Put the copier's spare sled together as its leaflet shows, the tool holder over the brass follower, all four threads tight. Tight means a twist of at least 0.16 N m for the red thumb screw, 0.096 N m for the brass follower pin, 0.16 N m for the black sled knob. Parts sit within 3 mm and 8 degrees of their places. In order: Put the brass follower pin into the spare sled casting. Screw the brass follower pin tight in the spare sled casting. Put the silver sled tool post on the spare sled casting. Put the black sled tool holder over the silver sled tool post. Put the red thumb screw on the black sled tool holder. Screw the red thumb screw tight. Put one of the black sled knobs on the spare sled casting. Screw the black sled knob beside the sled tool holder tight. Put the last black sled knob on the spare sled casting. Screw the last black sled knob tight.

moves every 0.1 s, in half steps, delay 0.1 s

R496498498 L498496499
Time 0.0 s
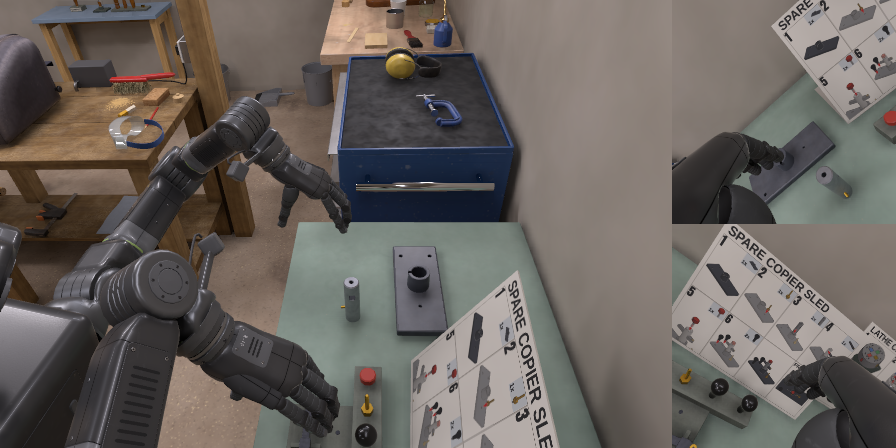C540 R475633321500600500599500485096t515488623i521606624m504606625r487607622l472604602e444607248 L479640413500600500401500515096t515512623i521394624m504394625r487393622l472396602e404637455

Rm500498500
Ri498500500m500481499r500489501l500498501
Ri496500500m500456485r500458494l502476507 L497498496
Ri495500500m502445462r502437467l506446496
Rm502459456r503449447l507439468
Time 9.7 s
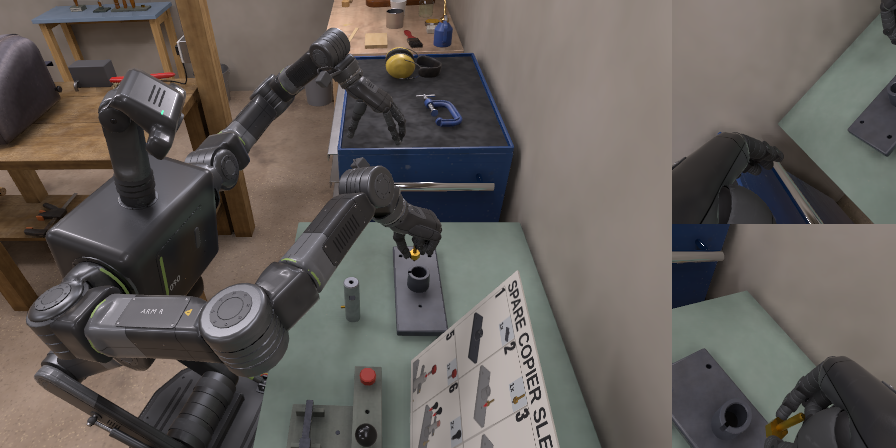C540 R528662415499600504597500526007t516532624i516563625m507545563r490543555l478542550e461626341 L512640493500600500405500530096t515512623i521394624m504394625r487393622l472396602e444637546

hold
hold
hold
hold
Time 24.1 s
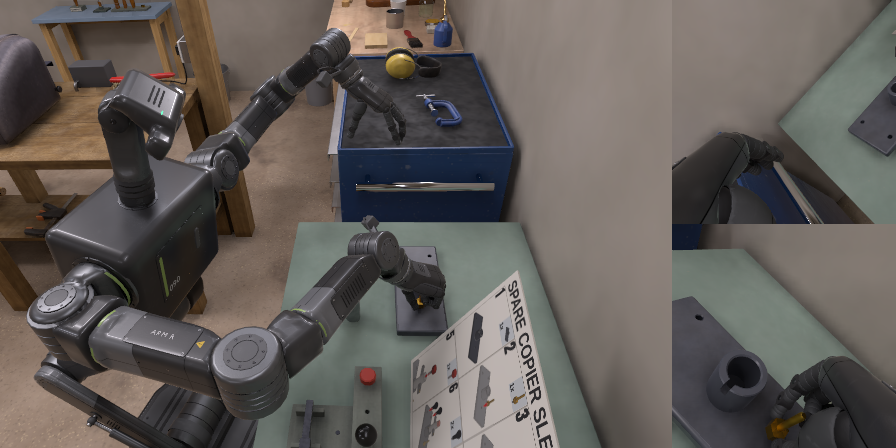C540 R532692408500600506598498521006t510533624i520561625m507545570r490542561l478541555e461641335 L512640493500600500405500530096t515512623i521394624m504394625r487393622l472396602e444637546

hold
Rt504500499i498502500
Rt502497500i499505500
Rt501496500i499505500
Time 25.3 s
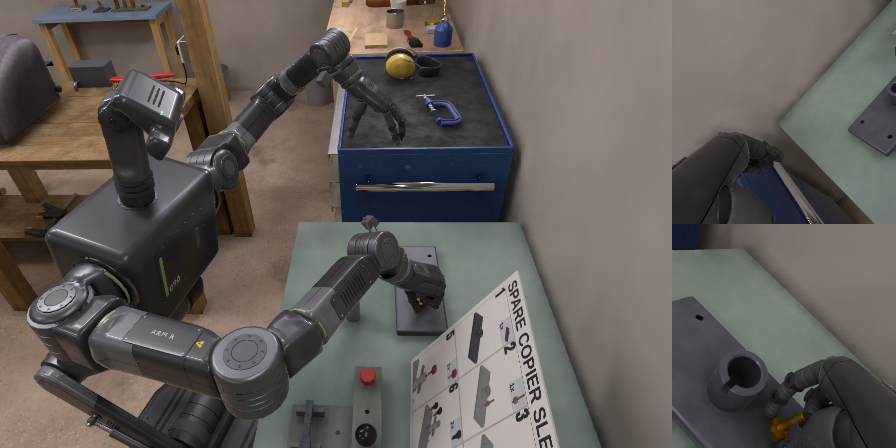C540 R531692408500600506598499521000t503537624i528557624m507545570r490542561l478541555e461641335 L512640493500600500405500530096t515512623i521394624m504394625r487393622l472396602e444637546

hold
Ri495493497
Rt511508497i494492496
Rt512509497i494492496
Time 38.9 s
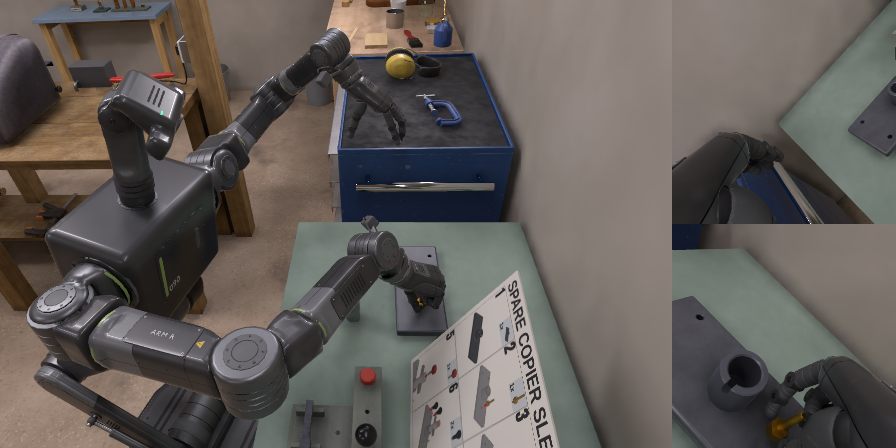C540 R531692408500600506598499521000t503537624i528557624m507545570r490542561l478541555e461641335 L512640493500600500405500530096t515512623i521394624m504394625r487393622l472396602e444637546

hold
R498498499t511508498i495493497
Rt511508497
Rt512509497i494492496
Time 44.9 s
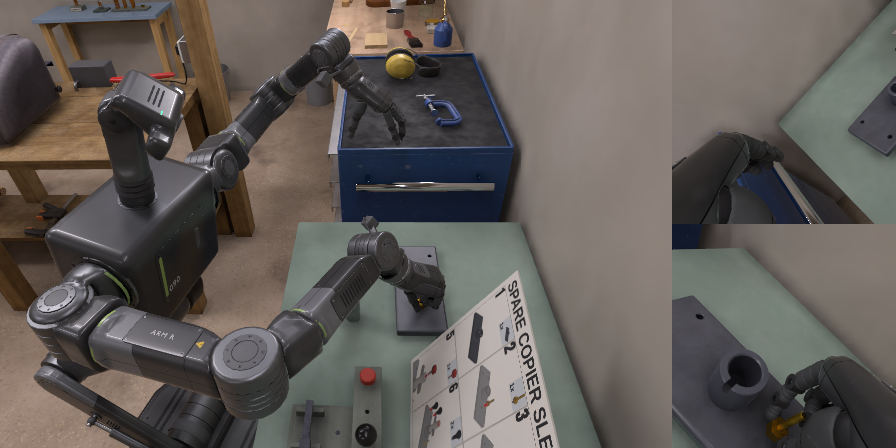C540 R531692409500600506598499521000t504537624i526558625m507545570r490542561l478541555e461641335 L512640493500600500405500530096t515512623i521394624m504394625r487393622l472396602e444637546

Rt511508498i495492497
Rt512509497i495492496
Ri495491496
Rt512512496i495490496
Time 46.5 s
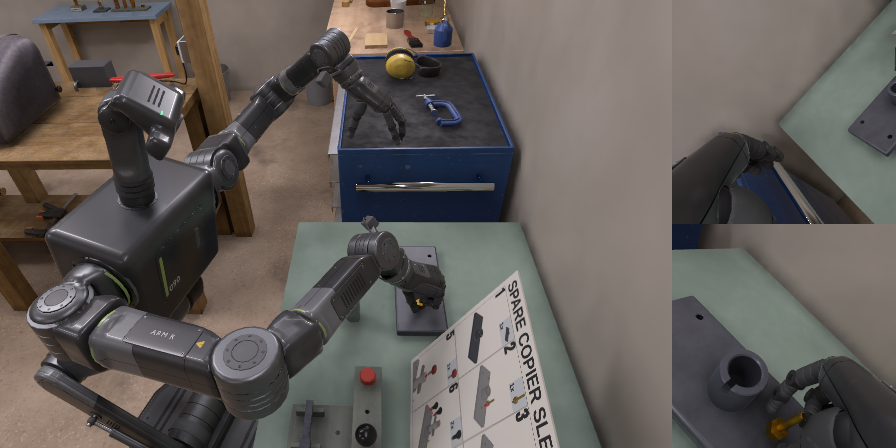C540 R531692409500600506598499521003t502535624i530561625m507545570r490542561l478541555e461641335 L512640493500600500405500530096t515512623i521394624m504394625r487393622l472396602e444637546

Rt510512498i494488496
Rt511508499i496492498
Ri496493498
Rt511508498i495493497
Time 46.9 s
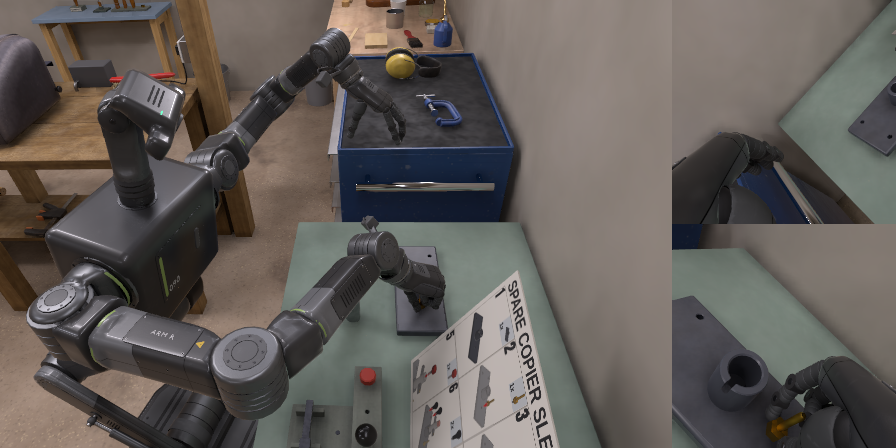C540 R531692408500600506598498521000t504537624i527557625m507545570r490542561l478541555e461641335 L512640493500600500405500530096t515512623i521394624m504394625r487393622l472396602e444637546

Rt511509497i494492496
Rt512509496i494491496
Rt512511496i495491496
Rt512512496i496490496
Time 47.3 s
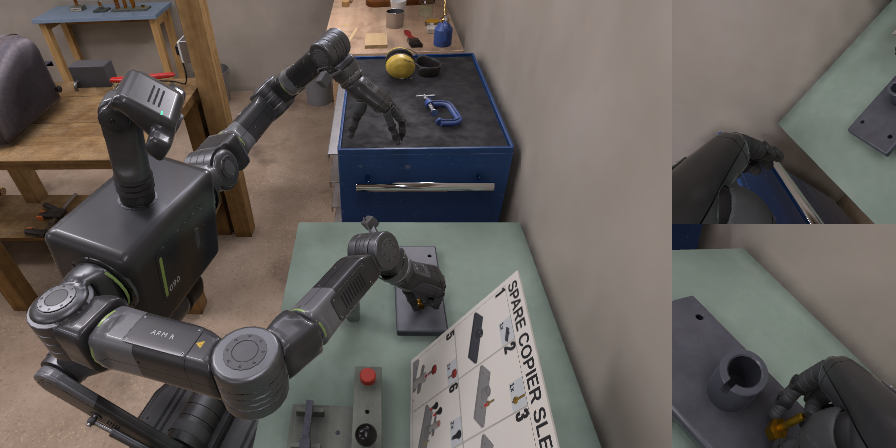C540 R532692409500600506598498521005t509533624i521561625m507545570r490542561l478541555e461641335 L512640493500600500405500530096t515512623i521394624m504394625r487393622l472396602e444637546

Ri497489496
hold
Rt503499499i498502500
Rt502496499i499505500
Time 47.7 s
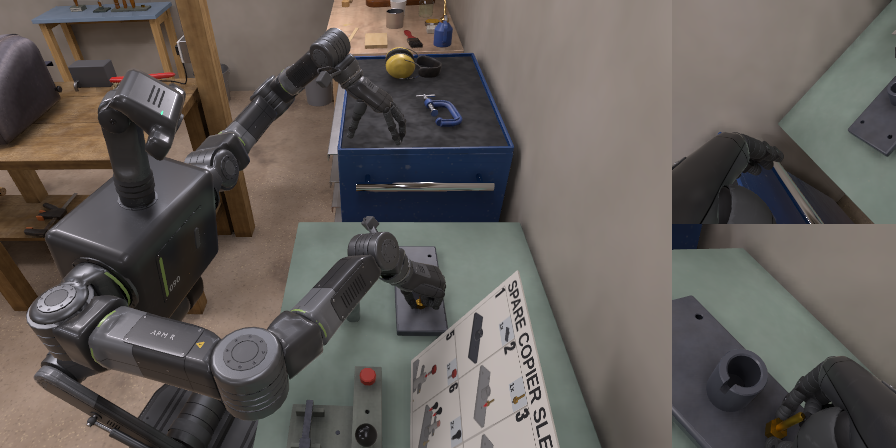C540 R532692408500600506598498521007t515532625i516562625m507545570r490542561l478541555e461641335 L512640493500600500405500530096t515512623i521394624m504394625r487393622l472396602e444637546

Rt501496499i500505500
Rt495498500i504503500
Rt489501500i510499500
Rt485506500i513495500
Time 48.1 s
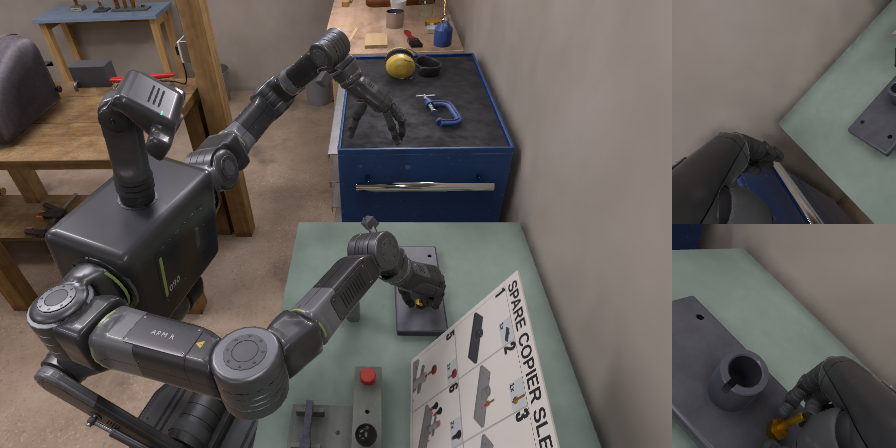C540 R531692409500600506598498521013t514528624i518567625m507545570r490542561l478541555e461641335 L512640493500600500405500530096t515512623i521394624m504394625r487393622l472396602e444637546

Rt489508500i511493500
Rt497509500i504492499
Rt505511499i497489498
Rt510512498i494488496
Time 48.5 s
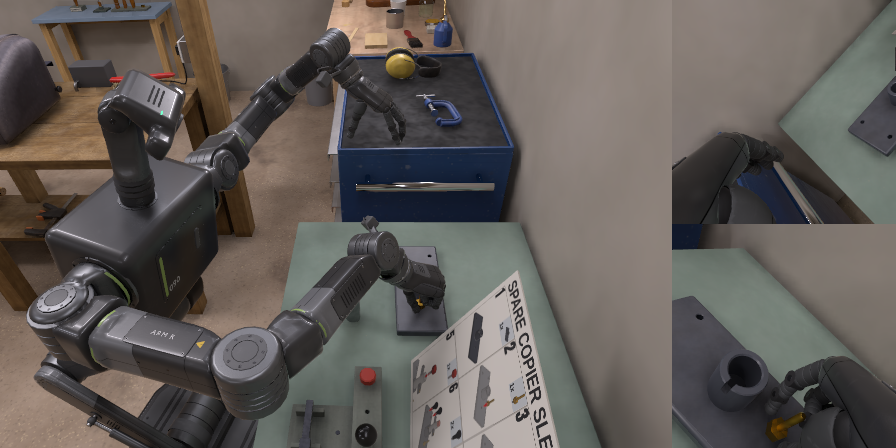C540 R531692409500600506598499521001t502536624i529559624m507545570r490542561l478541555e461641335 L512640493500600500405500530096t515512623i521394624m504394625r487393622l472396602e444637546

Rt511508499i495492498
R498498499
Rt511507498i495493497
Rt511508497i494492496
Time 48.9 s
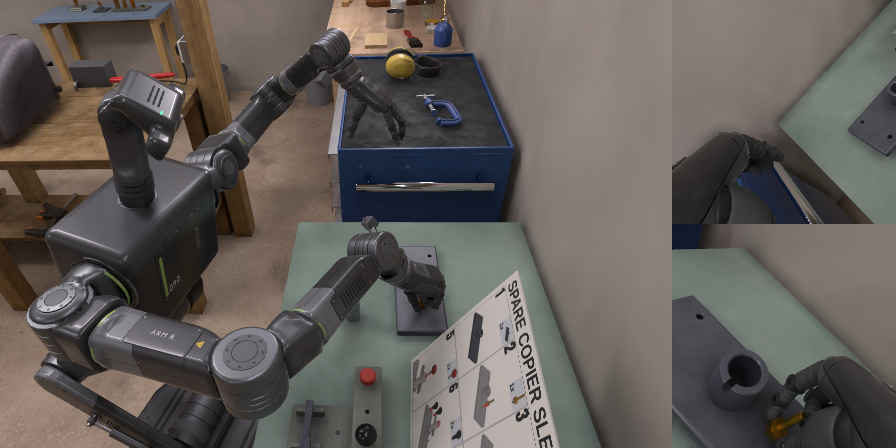C540 R531692408500600506598498521000t505536624i527558625m507545570r490542561l478541555e461641335 L512640493500600500405500530096t515512623i521394624m504394625r487393622l472396602e444637546

Rt512509497i494492496
Rt512511496i495491496
Rt511512496i495490496
Rt510513495
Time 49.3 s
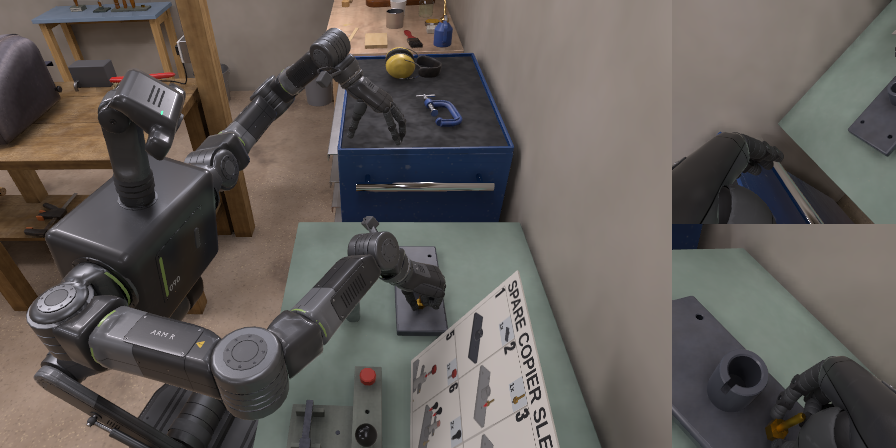C540 R532692408500600506598498521006t511533624i521561625m507545570r490542561l478541555e461641335 L512640493500600500405500530096t515512623i521394624m504394625r487393622l472396602e444637546

hold
Rt503500499i498501500
Rt502497499i498504500
Rt502496500i499505500
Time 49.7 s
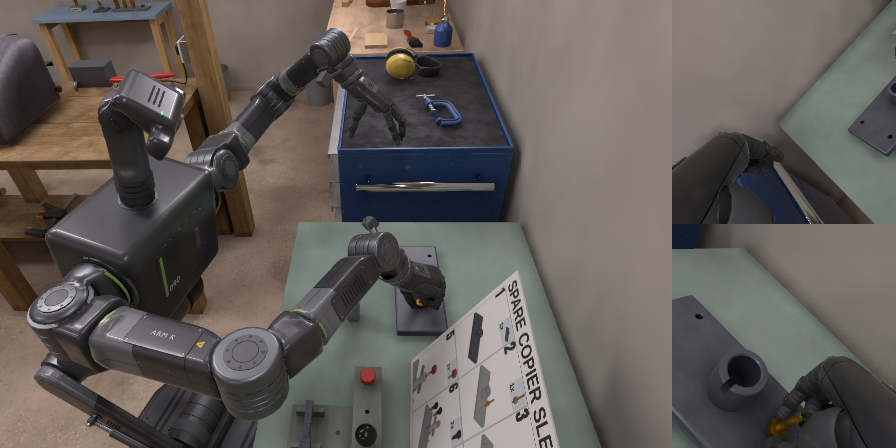C540 R532692408500600506598498521008t515531624i516563625m507545570r490542561l478541555e461641335 L512640493500600500405500530096t515512623i521394624m504394625r487393622l472396602e444637546

Rt498497500i502504500
Rt491500500i508501500
Rt486504500i513496500
Rt487507500i513493500
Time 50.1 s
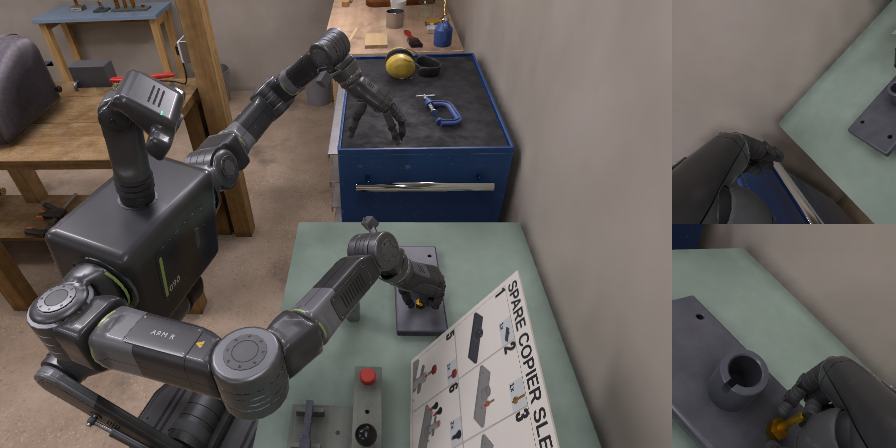C540 R531692409500600506598499521013t511528624i520567625m507545570r490542561l478541555e461641335 L512640493500600500405500530096t515512623i521394624m504394625r487393622l472396602e444637546

Rt493508500i506493500
Rt502510500i499491499
Rt508512499i494488497
Rt510512498i494488496
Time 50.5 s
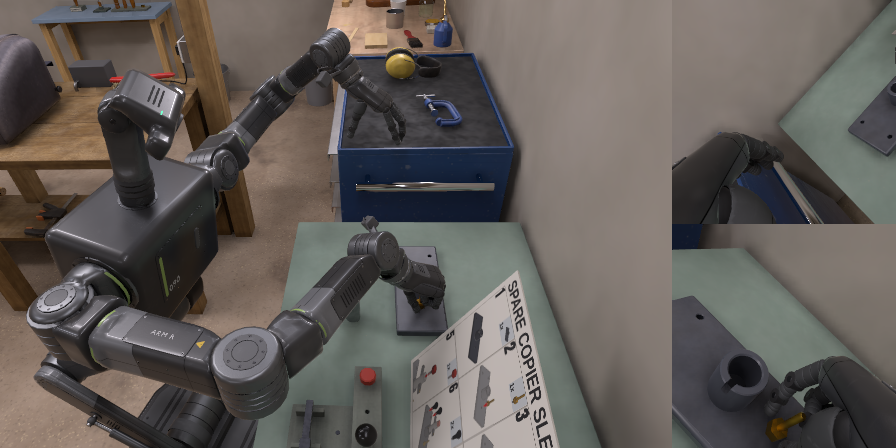C540 R531692409500600506598499521000t502537624i528558625m507545570r490542561l478541555e461641335 L512640493500600500405500530096t515512623i521394624m504394625r487393622l472396602e444637546

Rt511508499i496492497
Rt511507498i495493497
Rt512507498
Rt512508497i494492496
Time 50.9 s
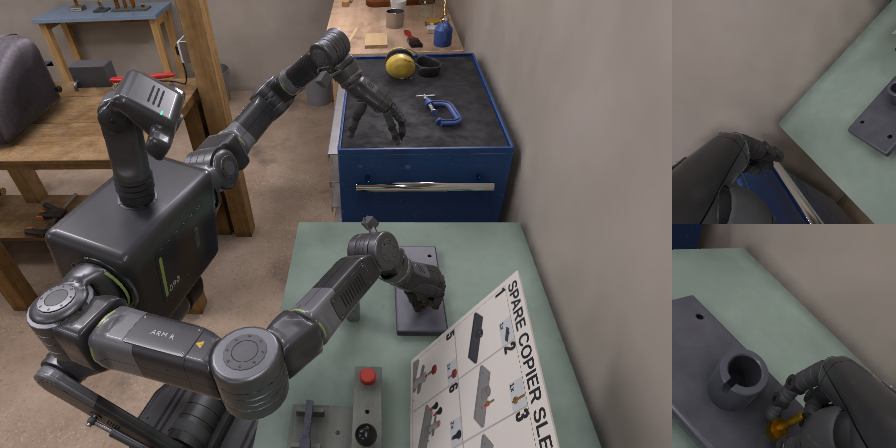C540 R531692408500600506598499521001t505536624i526558625m507545570r490542561l478541555e461641335 L512640493500600500405500530096t515512623i521394624m504394625r487393622l472396602e444637546

Rt512510496i495491496
Rt512511496i495491496
Ri496490496
Rt510513496i497489496
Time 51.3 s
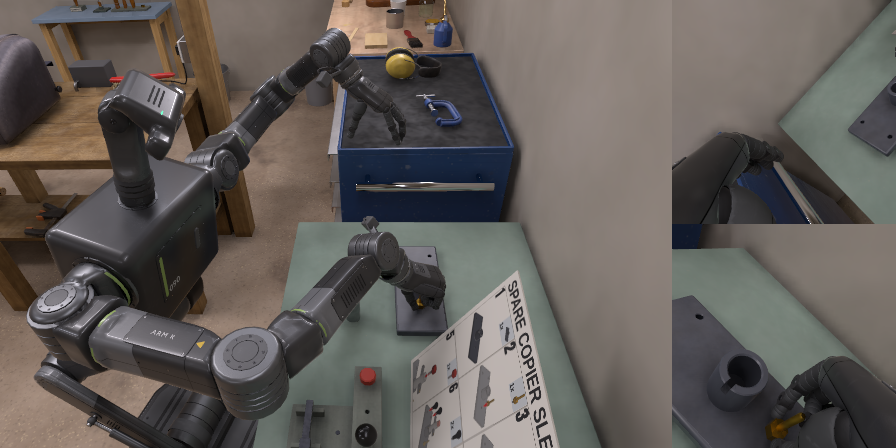C540 R532692408500600506598498521006t511532624i520562625m507545570r490542561l478541555e461641335 L512640493500600500405500530096t515512623i521394624m504394625r487393622l472396602e444637546

hold
Rt504499499i498503500
Rt502496499i498505500
Rt500496499i500505500
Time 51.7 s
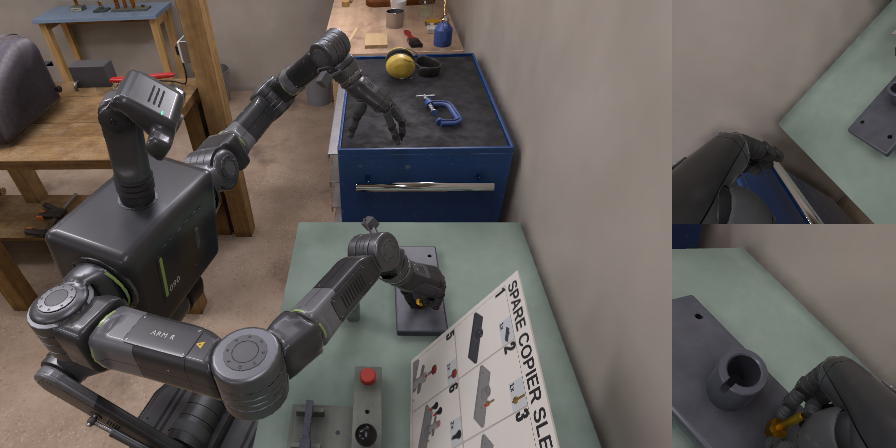C540 R531692408500600506598498521009t516531624i516564625m507545570r490542561l478541555e461641335 L512640493500600500405500530096t515512623i521394624m504394625r487393622l472396602e444637546

Rt493498500i505502500
Rt487502500i511498500
Rt485506500i513494500
Rt490508500i509493500
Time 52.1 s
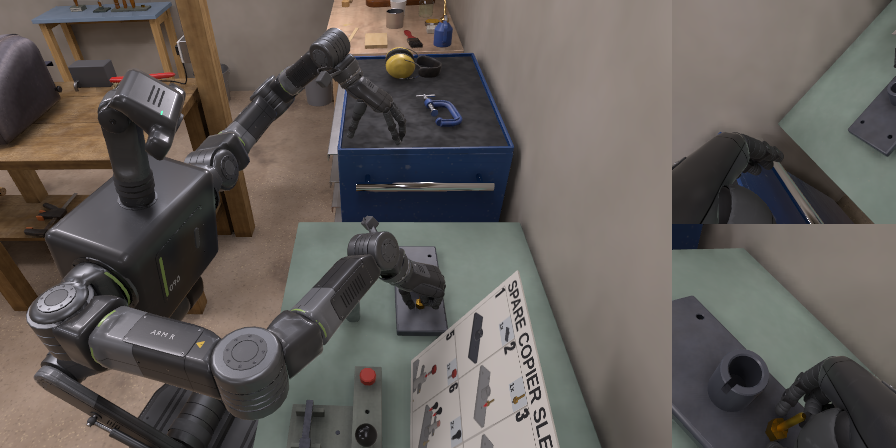C540 R531692409500600506598498521011t507529624i523566625m507545570r490542561l478541555e461641335 L512640493500600500405500530096t515512623i521394624m504394625r487393622l472396602e444637546

Rt499509500i502492499
Rt507512499i496489498
Rt510512498i494488496
Rt511508499i495492497
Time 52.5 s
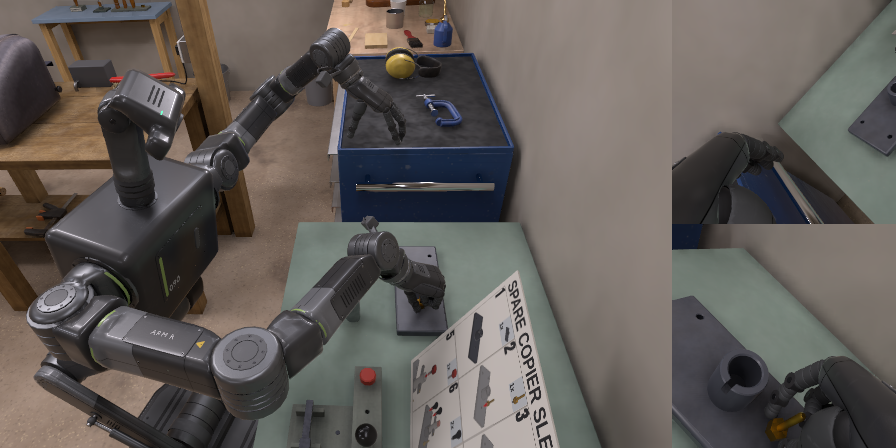C540 R531692409500600506598499521000t503537624i528557625m507545570r490542561l478541555e461641335 L512640493500600500405500530096t515512623i521394624m504394625r487393622l472396602e444637546

hold
Rt511508498i495493497
Rt512508497
Ri494492496
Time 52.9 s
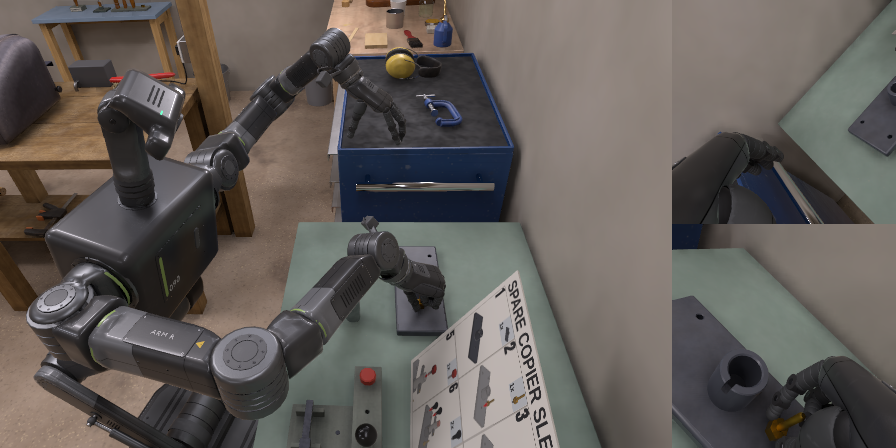C540 R531692409500600506598499521002t505536624i525559625m507545570r490542561l478541555e461641335 L512640493500600500405500530096t515512623i521394624m504394625r487393622l472396602e444637546

Rt512511496
Rt511512496i495490496
Rt510513495i496489496
hold
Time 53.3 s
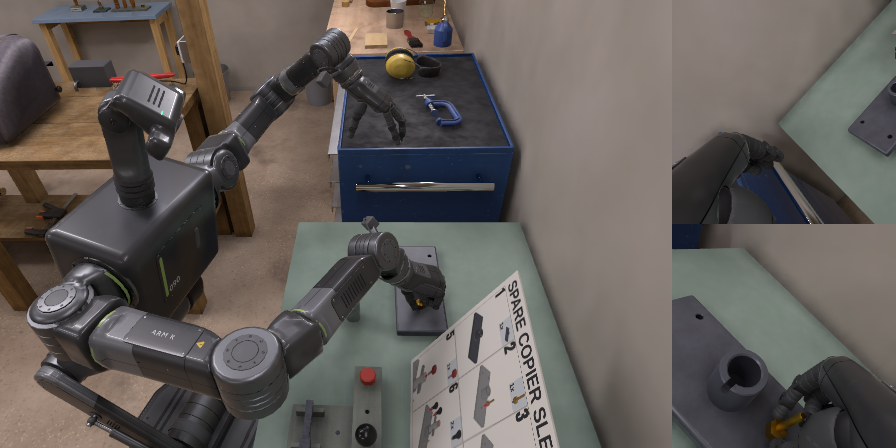C540 R532692408500600506598498521006t512532624i518562625m507545570r490542561l478541555e461641335 L512640493500600500405500530096t515512623i521394624m504394625r487393622l472396602e444637546

Rt504500499i498502500
Rt502497500i499505500
Rt501496500i499505500
Rt497497500i504503500
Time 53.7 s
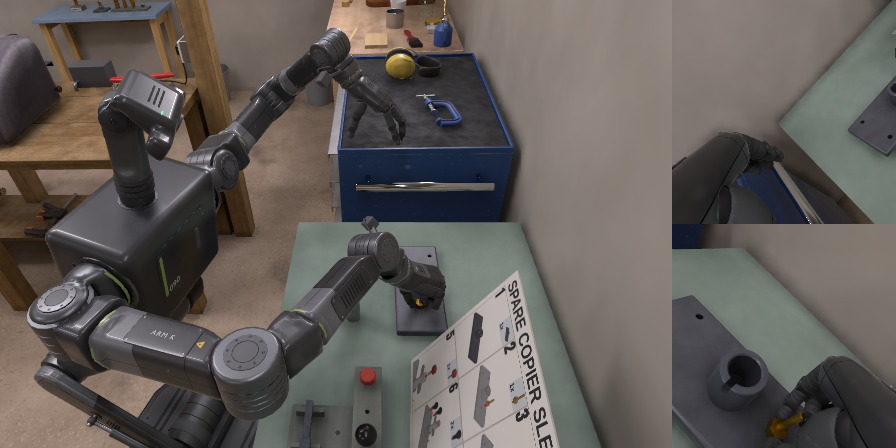C540 R531692409500600506598498521010t516530624i515565625m507545570r490542561l478541555e461641335 L512640493500600500405500530096t515512623i521394624m504394625r487393622l472396602e444637546

Rt490500500i509500500
Rt486505500i513496500
Rt487507500i512493500
Rt495508500i505492500
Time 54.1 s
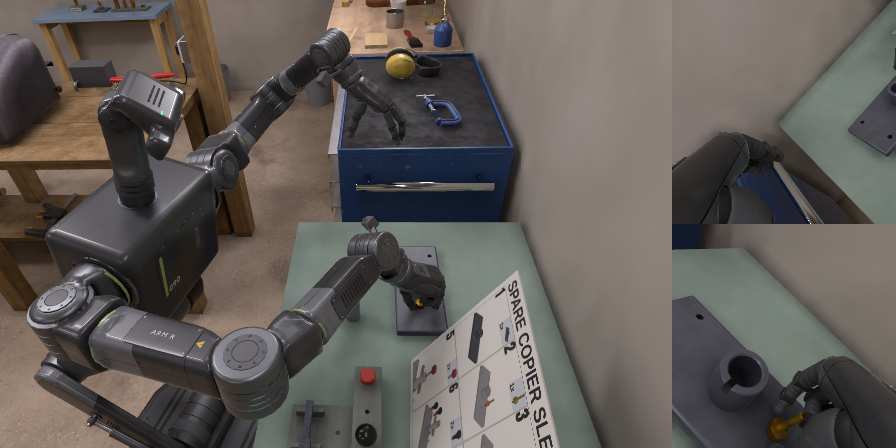C540 R531692409500600506598498521010t505531624i526565625m507545570r490542561l478541555e461641335 L512640493500600500405500530096t515512623i521394624m504394625r487393622l472396602e444637546

Rt503510499i498490498
Rt509513498i493488497
Rt511509499
Ri496493498
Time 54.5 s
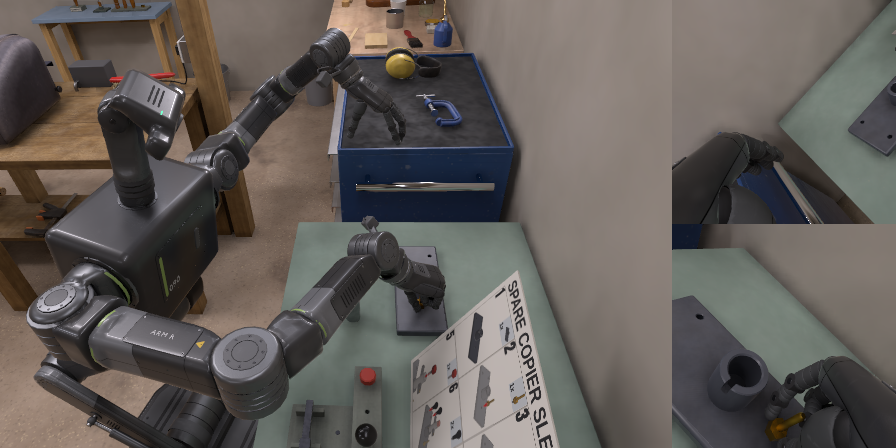C540 R531692409500600506598499521000t503537624i527557625m507545570r490542561l478541555e461641335 L512640493500600500405500530096t515512623i521394624m504394625r487393622l472396602e444637546

Rt511508498i496493497
Rt511508497i495492496
Rt512509497i495492496
Rt512510496i495491496
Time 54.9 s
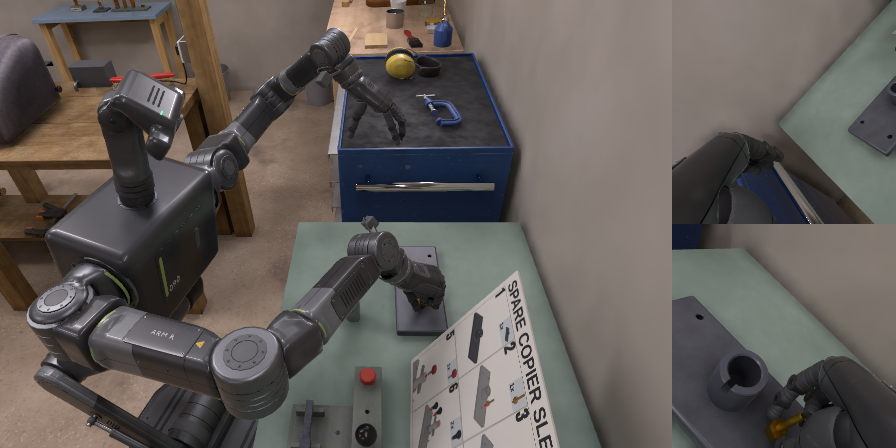C540 R531692409500600506598498521003t506535624i524560625m507545570r490542561l478541555e461641335 L512640493500600500405500530096t515512623i521394624m504394625r487393622l472396602e444637546

Rt511511496i495490496
Rt511513496i496489496
Ri497489496
Rt504501499i497501500
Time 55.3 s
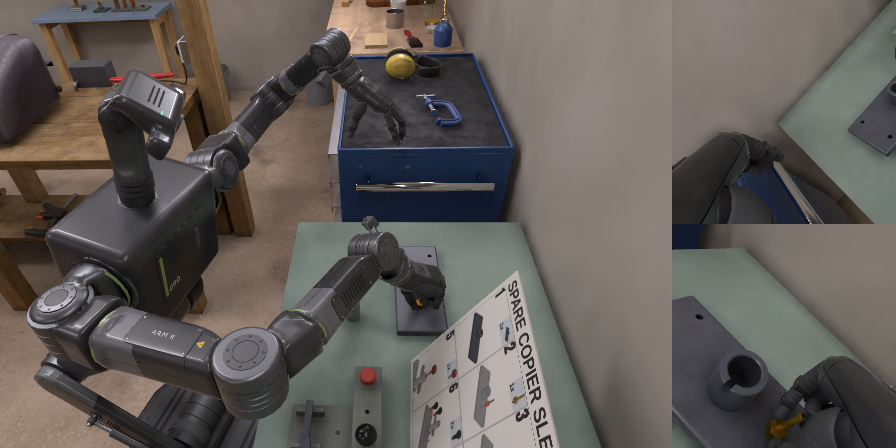C540 R532692408500600506598498521007t514532624i517562625m507545570r490542561l478541555e461641335 L512640493500600500405500530096t515512623i521394624m504394625r487393622l472396602e444637546

Rt503498499i498504500
Rt502496499i499505500
Rt499497500i501504500
R498498499t492499500i507501500
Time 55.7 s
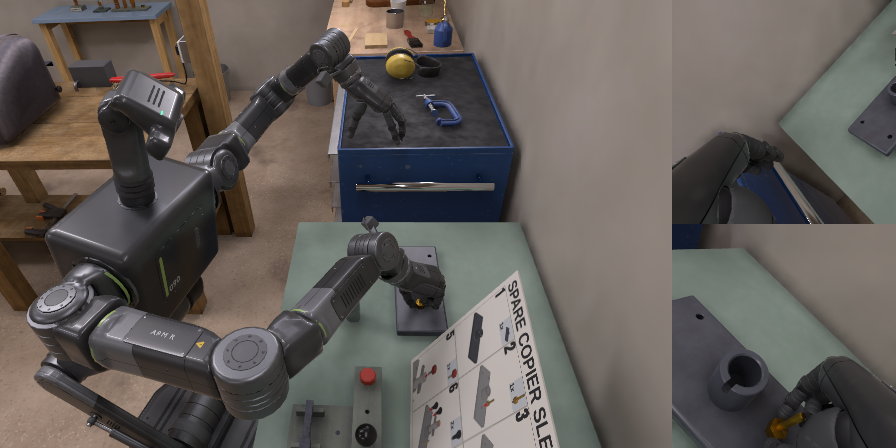C540 R531692409500600506598498521012t517529624i515566625m507545570r490542561l478541555e461641335 L512640493500600500405500530096t515512623i521394624m504394625r487393622l472396602e444637546

Rt487503500i512497500
Rt486507500i513494500
Rt492508500i508493500
Rt501510500i501491499
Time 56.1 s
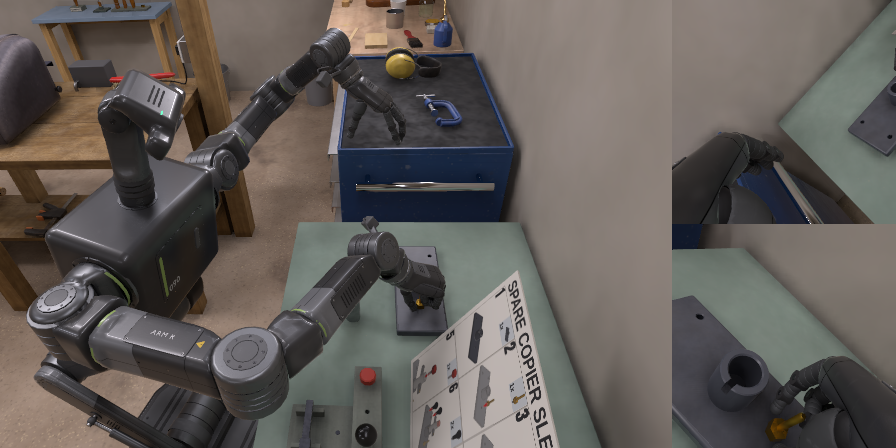C540 R531692409500600506598499521007t502532624i528563625m507545570r490542561l478541555e461641335 L512640493500600500405500530096t515512623i521394624m504394625r487393622l472396602e444637546

Rt508512499i495488497
Rt510512498i493488496
Rt511508499i495492498
Ri496493497
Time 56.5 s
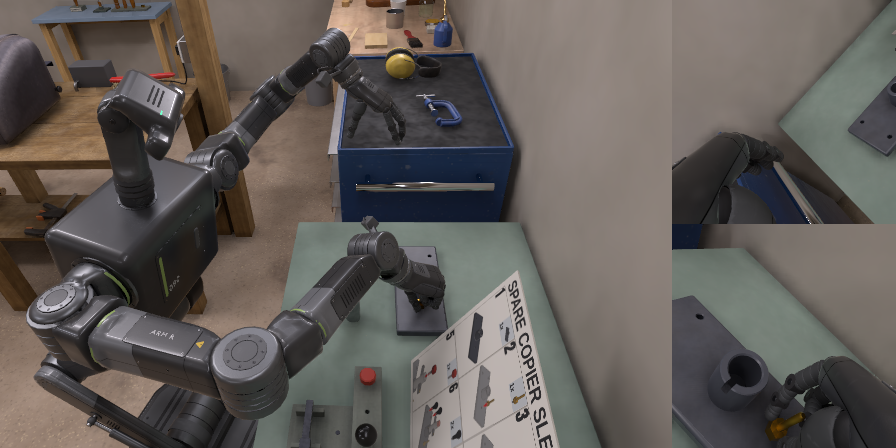C540 R531692409500600506598499521000t503538624i526557625m507545570r490542561l478541555e461641335 L512640493500600500405500530096t515512623i521394624m504394625r487393622l472396602e444637546

Rt512508498i496493497
Rt512508497i495493496
Rt513509496i494492496
Rt514510496
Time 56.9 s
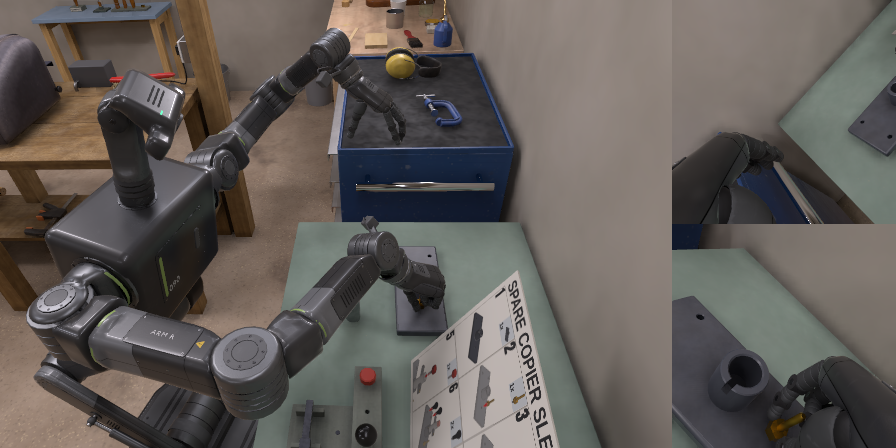C540 R531692409500600506598498521002t505536624i524559625m507545570r490542561l478541555e461641335 L512640493500600500405500530096t515512623i521394624m504394625r487393622l472396602e444637546

Ri495491497
Rt514512497
hold
Rt509509498i499492497
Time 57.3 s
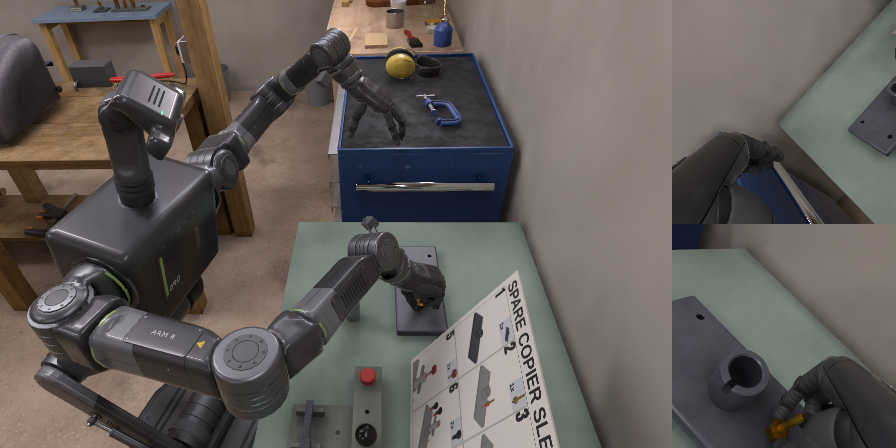C540 R532692408500600506598498521005t508534624i517562625m507545569r490542561l478541555e461641335 L512640493500600500405500530096t515512623i521394624m504394625r487393622l472396602e444637546

Rt508501499i498499499
Rt508494500i498505500
Ri499505500
Rt504496500
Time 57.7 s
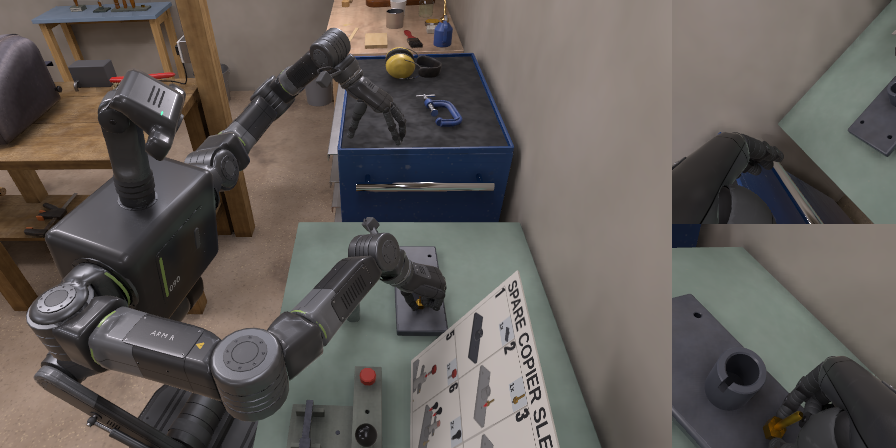C540 R531692408500600506598499521010t515530624i515565625m507545570r490542561l478541555e461641335 L512640493500600500405500530096t515512623i521394624m504394625r487393622l472396602e444637546

Rt500498500
Ri501501500
Ri500499500
Ri500499500m500500502r500499501
Rt498499501m500499504r500498504l500498503
hold
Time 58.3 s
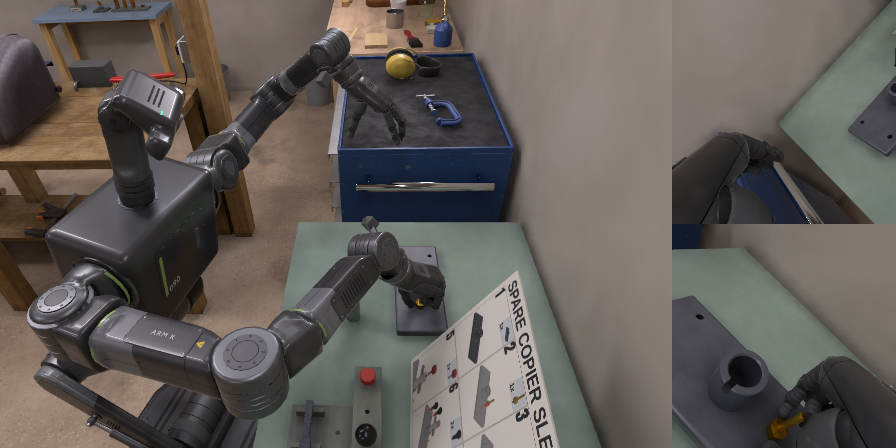C540 R531692409500600506598498521014t517527624i515567625m507545570r490542562l479541555e461641335 L512640493500600500405500530096t515512623i521394624m504394625r487393622l472396602e444637546

Rt499502501i500498501m500499503r500499504l500499504
Rt500505500i500497501
Rt500506500i500496500
Rt500506500i501493500
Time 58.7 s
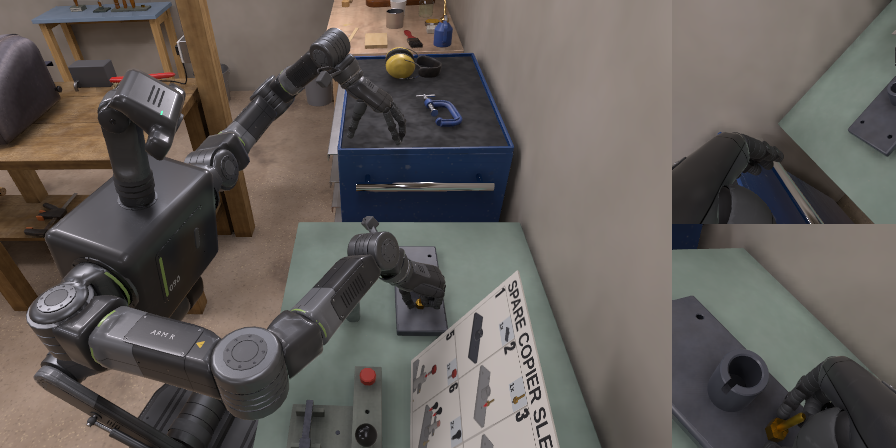C540 R531692409500600506598499521010t515529625i515565626m507544574r490540566l478539560e461641335 L512640493500600500405500530096t515512623i521394624m504394625r487393622l472396602e444637546

Rt500502500i500498500
Rt500504498i500495498r500500499l501500499
Rt501508497i501491497m500500497r500500497l501500497
Rt501512496i502487496
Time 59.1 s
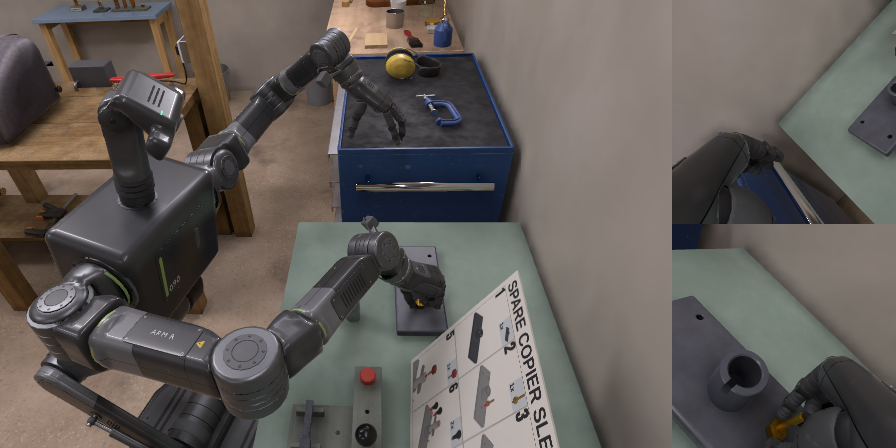C540 R531692409500600506598499521008t515531624i515563626m507544574r490540566l479539559e461641335 L512640493500600500405500530096t515512623i521394624m504394625r487393622l472396602e444637546

Ri502488497m500500497r500500497l501500497
Rm500500497r500500497l501500497
Rt500509498i501490497m500500497
Rt500507498i501492497m500500497r500500497l500500498
